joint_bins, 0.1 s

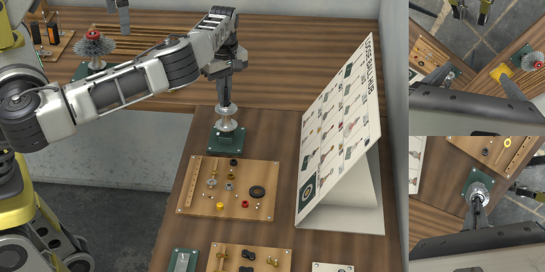R joints 100 2 -109 57 -71 80 131, 535 3 122, 0 0 -100, -98 -20 0, 5. L joints 131 39 -94 114 128 -97 76, 319 121 324, 0 0 -100, 0 100 0, 110. Torso joints 433. Base. Camera 1 -1300 1046, 28 75 -60, 93 -36 -3

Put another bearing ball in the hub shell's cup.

128 128 128 128 128 128 128 14 128 128 128 128 128 128 128 255 128 128 128 128
